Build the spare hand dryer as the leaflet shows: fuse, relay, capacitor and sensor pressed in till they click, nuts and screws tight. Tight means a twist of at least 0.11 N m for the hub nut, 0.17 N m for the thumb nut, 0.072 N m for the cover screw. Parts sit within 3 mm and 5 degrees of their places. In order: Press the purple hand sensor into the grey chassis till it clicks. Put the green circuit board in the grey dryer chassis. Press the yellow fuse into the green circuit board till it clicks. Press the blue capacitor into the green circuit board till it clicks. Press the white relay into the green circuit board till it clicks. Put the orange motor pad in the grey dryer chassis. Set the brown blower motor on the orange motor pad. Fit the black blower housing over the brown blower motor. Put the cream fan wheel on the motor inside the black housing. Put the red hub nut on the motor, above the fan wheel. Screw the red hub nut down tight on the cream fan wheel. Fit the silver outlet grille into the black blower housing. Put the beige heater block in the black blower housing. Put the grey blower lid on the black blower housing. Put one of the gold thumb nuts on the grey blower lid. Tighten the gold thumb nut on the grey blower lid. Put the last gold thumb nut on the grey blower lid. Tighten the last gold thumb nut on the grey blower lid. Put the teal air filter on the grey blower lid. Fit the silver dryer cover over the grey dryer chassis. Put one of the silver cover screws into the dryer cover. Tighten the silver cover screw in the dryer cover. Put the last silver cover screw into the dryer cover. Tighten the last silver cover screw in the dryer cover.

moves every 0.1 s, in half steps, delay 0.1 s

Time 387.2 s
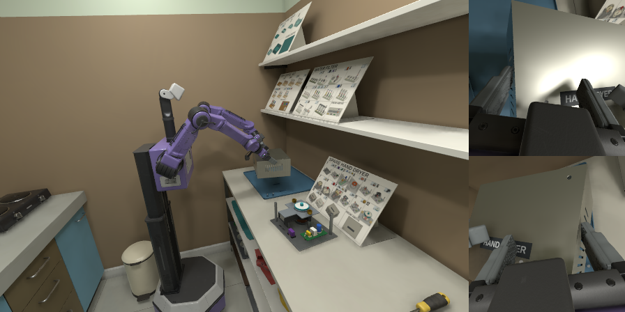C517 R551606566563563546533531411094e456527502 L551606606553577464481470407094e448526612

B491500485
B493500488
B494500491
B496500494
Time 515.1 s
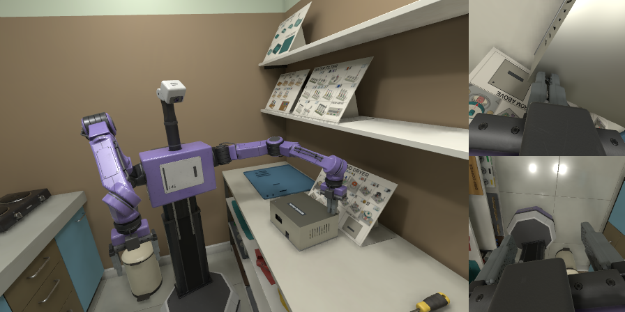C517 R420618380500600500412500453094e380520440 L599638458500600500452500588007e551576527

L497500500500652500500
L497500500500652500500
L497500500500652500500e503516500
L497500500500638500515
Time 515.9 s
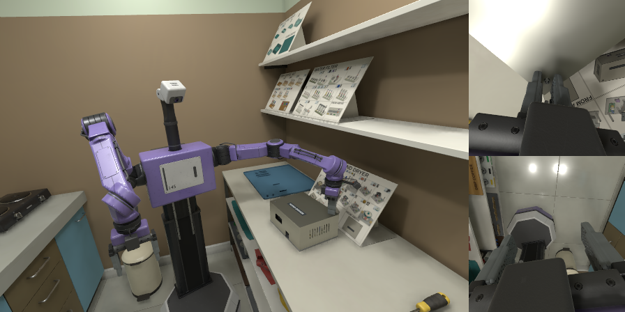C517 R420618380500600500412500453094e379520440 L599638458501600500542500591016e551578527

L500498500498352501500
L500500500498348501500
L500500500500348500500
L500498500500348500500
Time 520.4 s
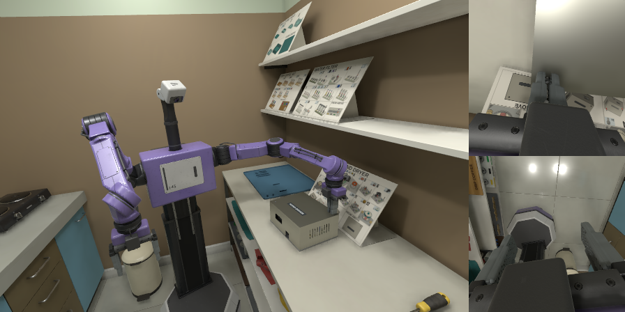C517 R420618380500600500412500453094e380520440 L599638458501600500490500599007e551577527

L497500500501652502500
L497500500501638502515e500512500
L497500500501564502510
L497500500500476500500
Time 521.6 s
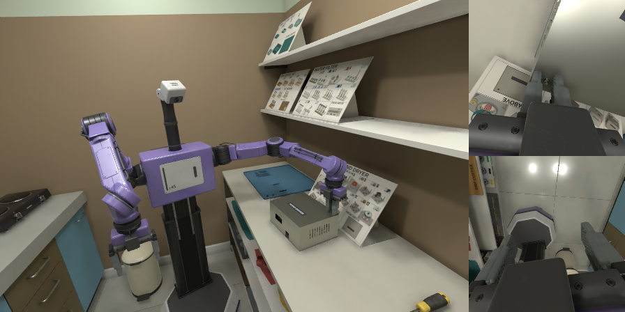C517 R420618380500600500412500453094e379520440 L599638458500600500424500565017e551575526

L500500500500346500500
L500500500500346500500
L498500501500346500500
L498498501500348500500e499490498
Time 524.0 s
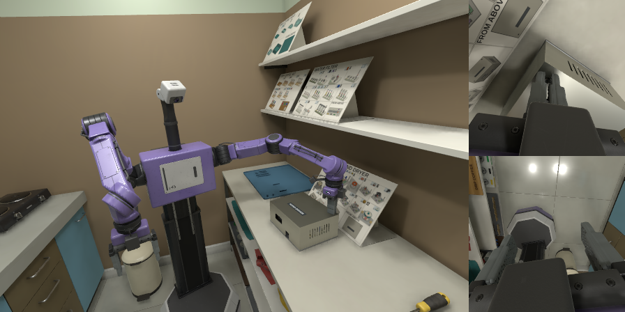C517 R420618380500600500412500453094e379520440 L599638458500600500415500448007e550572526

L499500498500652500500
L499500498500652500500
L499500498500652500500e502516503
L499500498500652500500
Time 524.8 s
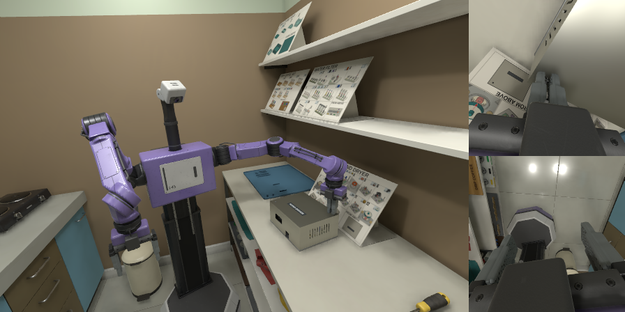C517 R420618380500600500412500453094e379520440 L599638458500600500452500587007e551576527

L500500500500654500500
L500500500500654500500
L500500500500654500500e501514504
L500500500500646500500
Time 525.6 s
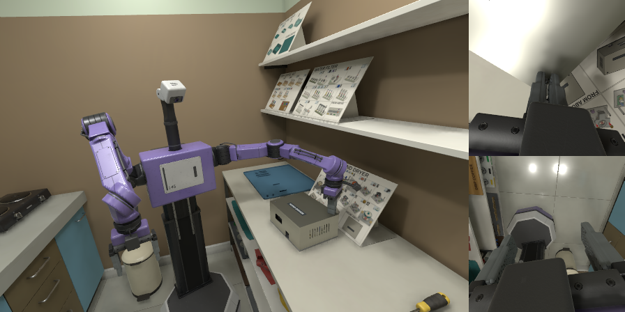C517 R420618380500600500412500453094e380520440 L599638458500600500569500572007e551579527

hold
L499500498500502500500
hold
hold
L499498498500456500515
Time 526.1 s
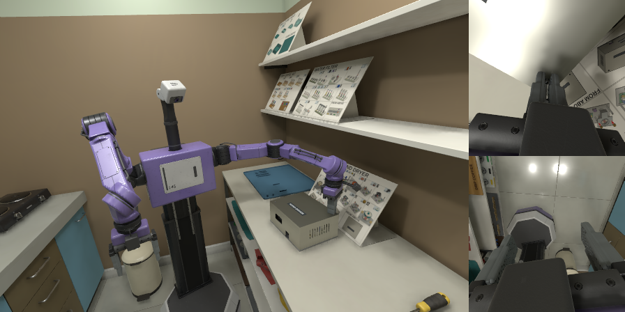C517 R420618380500600500412500453094e380520440 L599638458500600500570500571007e551579527

L499498498500410500509
L500498500500370500500e500494497
L500500500500360500500
L501500502500392500500
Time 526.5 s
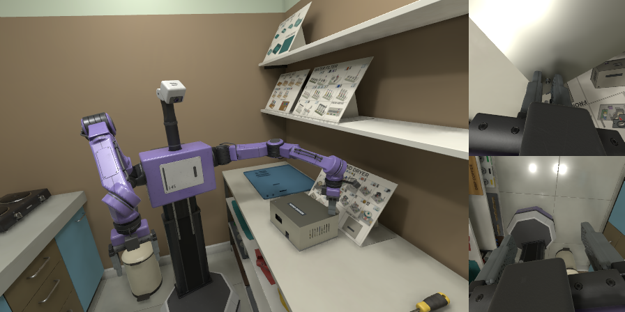C517 R420618380500600500412500453094e379520440 L599638458500600500524500597016e551578527

L501500502500442500484
L500500500500518500500
L500500500500582500500
L500500500500626500500
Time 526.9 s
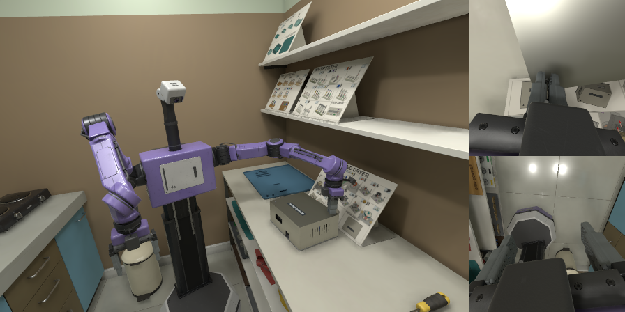C517 R420618380500600500412500453094e379520440 L599638458500600500513500599007e551578527

L500500500500638500500
L500500500500606500500e501512502
L500500500500564500500
hold
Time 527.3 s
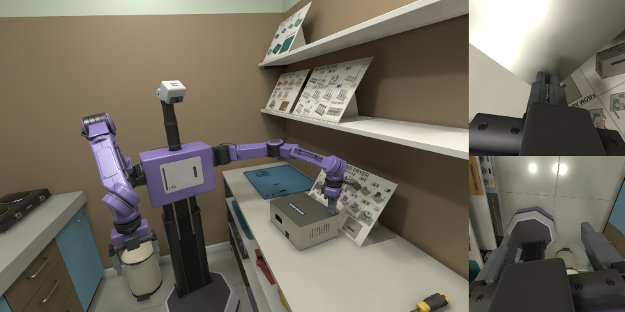C517 R420618380500600500412500453094e379520440 L599638458500600500567500574007e551579527

hold
hold
hold
L499500498500500500514
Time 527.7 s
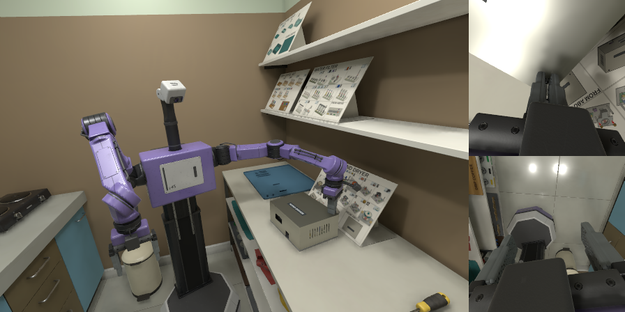C517 R420618380500600500412500453094e380520440 L599638458500600500571500571007e551579527

hold
hold
hold
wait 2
L494478499500500500503
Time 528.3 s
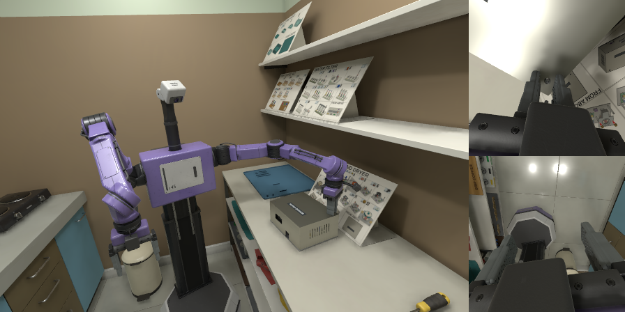C517 R420618380500600500412500453094e380520440 L599638458500600500570500571021e551579527

L484456499500500500522
L460440492
L431436486500500500517
L400442478
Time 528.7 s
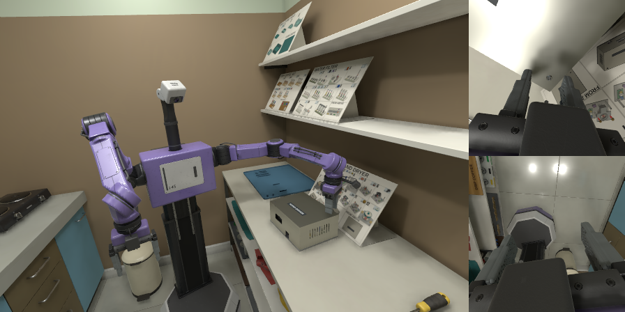C517 R420618380500600500412500453094e380520440 L596632457500600500570500571057e551577529

L384448475
L375456474
L381460475e498486514
L402470480e499494506
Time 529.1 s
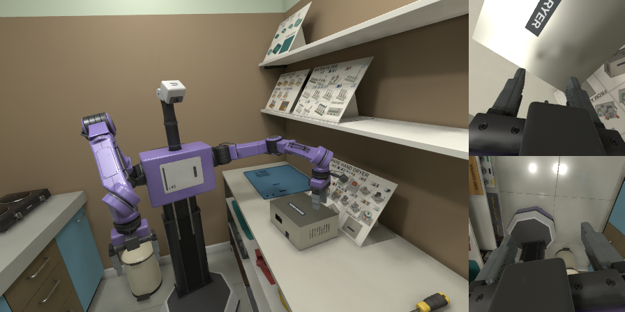C517 R420618380500600500412500453094e380520440 L577623453501600500571500571060e551574533

L427478484
L456488490
L476494495
hold
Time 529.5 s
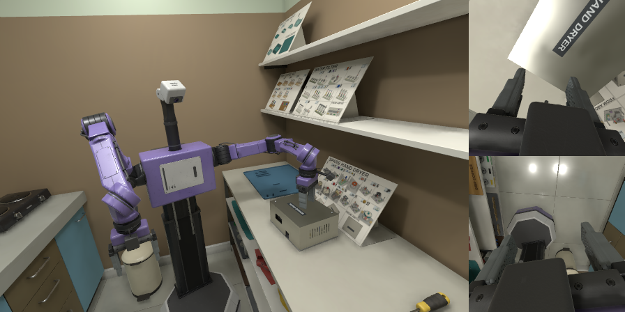C517 R420618380500600500412500453094e380520440 L568621451501600500570500571060e551573533

hold
hold
hold
hold
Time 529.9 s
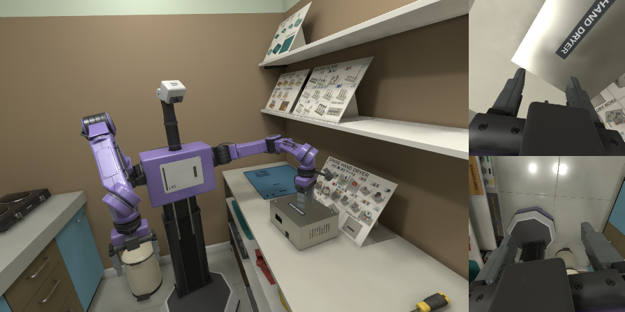C517 R420618380500600500412500453094e380520440 L567621451500600500570500571060e551573533

hold
hold
hold
hold
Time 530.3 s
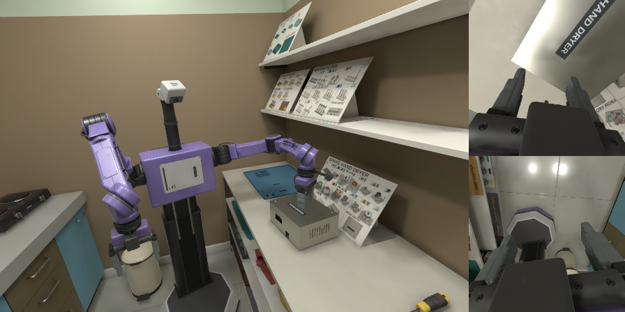C517 R420618380500600500412500453094e380520440 L567621451500600500571500571060e551573533

hold
hold
hold
hold
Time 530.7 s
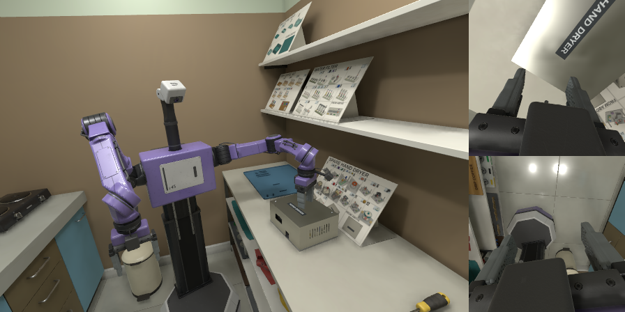C517 R420618380500600500412500453094e380520440 L567621451500600500571500571060e551573533

done
